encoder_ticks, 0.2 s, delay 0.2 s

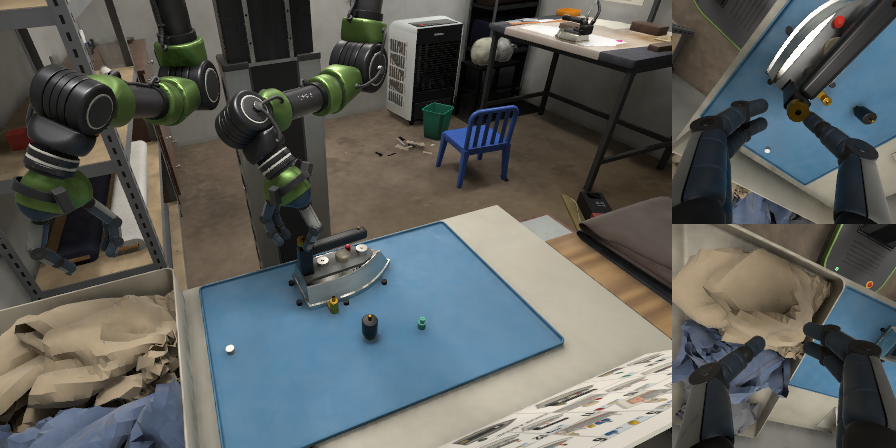R joints 27 -10 121 -23 -78 -145, 382 -423 1022, 0 0 -100, -44 90 0, 41, tips 0 -30 145, 12 29 147, -12 29 146. L joints -57 8 88 -40 -99 -89, 376 -97 944, 0 0 -100, 77 64 0, 38, tips 0 30 146, 12 -25 146, -12 -26 146. Torso joints 793. Base. Camera 975 -220 1419, -76 27 -59, 36 93 -4
2358,1929,3429,1786,1162,394,41,0,-30,145,12,29,147,-12,29,146,1405,2141,3048,1589,925,1032,38,0,30,146,12,-25,146,-12,-26,146,793,0,0,2048

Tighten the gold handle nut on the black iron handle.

2359,1928,3430,1787,1162,393,41,0,-30,145,12,29,147,-12,28,146,1391,2155,3030,1590,919,1045,22,0,24,145,12,-26,146,-12,-26,146,793,0,0,2048
